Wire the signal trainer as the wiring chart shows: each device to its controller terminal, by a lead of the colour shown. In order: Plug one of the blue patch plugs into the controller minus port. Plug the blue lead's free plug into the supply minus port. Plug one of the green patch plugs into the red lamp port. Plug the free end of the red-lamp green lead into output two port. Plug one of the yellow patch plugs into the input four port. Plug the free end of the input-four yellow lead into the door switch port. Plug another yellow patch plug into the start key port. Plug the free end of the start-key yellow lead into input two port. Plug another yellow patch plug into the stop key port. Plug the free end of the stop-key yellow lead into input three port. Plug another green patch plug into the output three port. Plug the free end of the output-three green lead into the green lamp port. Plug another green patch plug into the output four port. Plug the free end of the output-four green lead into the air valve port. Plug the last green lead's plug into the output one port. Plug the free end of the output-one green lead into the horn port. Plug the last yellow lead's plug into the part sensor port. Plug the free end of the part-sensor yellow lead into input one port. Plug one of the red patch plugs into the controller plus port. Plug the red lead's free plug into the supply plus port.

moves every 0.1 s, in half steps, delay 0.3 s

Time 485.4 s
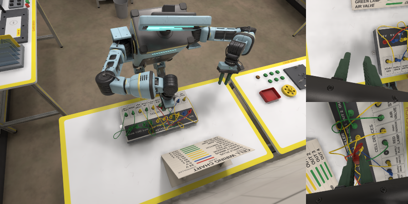C562 R531708350496599491471508595012e457669363 L621697387499590457400500503028e667673468

R503506524494468513500e513480506
R503506522492468512500e513468511
R505508523492468512500
R505508523490468512500
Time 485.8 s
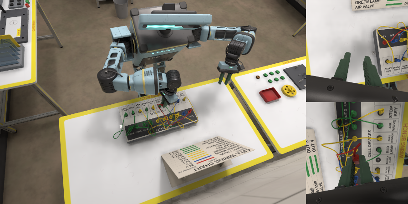C562 R532709355490599486448507585012e460665363 L621697387499590457400500503028e667672469

R505514523488470511500
R508514521484470510500
R508514521484470510500
R508514521483472507500
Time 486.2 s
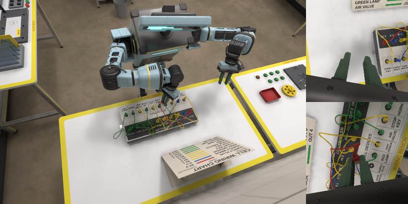C562 R533711360485595474426507567012e464660365 L621696387499590457400500503028e667673468

R508516521483472507500e518488504
R510516522482470509500
R512516523482470509500
R509518524483472507500
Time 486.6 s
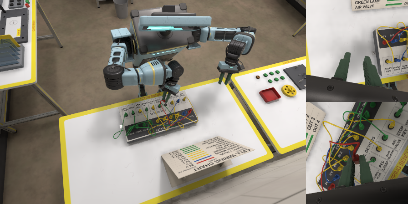C562 R534714364486591461414509551012e467659365 L621696387499590457400500503028e667673468

R510516522483472507500
R510518522483470507500
R512520523482470509500
R512524523482472509500
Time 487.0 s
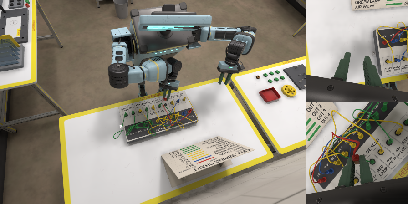C562 R537718369491584446405509529012e472657366 L621697387499590457400500503028e667672468

R510528520485474508500
R509534518487478506500
R508542513490482505500
R508548507492486504500
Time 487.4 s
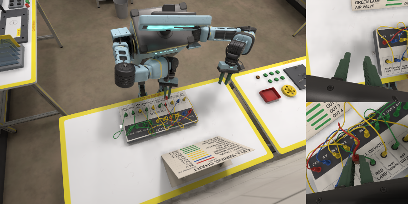C562 R539722374499576435400505507012e479657367 L621696387499590457400500503028e667672468

R507544504495490503500
R503534503496492501500
R501522503
R501514503497498501500
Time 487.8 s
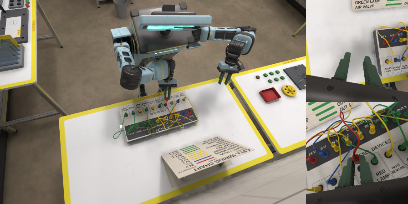C562 R541732376505571430400501494012e486661367 L621696387499590457400500503028e667672468

R502506501
R500502500
hold
hold
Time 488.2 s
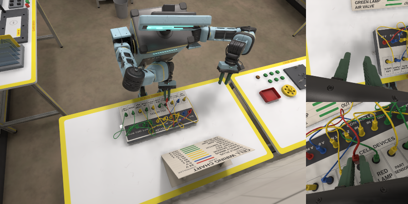C562 R541736377507569428400500491012e489664367 L621696387499590457400500503028e667672468

R499502502
R499508502
R499516502
R500522500
R500522500
R499522502
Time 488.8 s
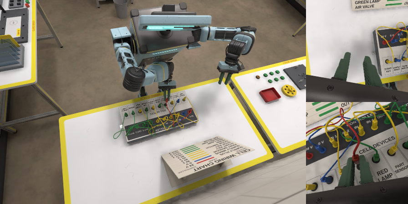C562 R541737377506569428400500491012e490665367 L621696387499590457400500503028e667672468

R499518502
R502514501
R500512500
R500508500
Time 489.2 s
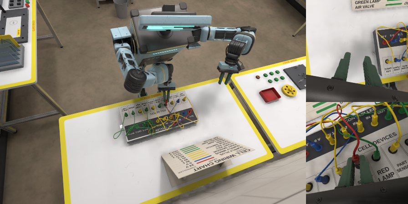C562 R541742377506569428400500491012e491668366 L621696387499590457400500503028e667672468

R500506500
R500506500
R500506500
R500504500
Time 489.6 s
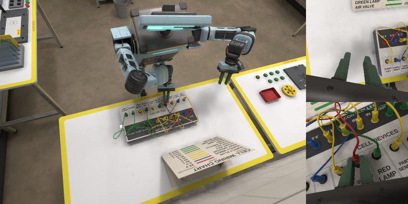C562 R541745377506569428400500491012e492670366 L621696387499590457400500503028e667672468

R500506500
hold
R499504502
hold
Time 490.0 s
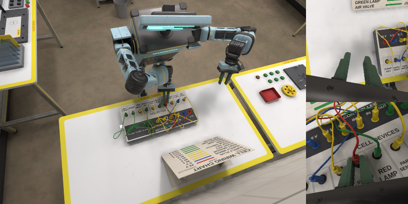C562 R541746377507569428400500491012e493671366 L621696387499590457400500503028e667672468

hold
hold
hold
hold
